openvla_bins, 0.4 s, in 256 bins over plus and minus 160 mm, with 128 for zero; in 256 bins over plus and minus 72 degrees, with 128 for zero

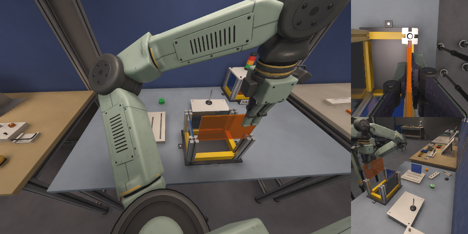R 221 7 349, 14 69 71, 6 71 -70, 4. Base. Camera 500, 0 -71 -70

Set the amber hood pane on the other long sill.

129 167 167 128 128 128 0 128 128 128
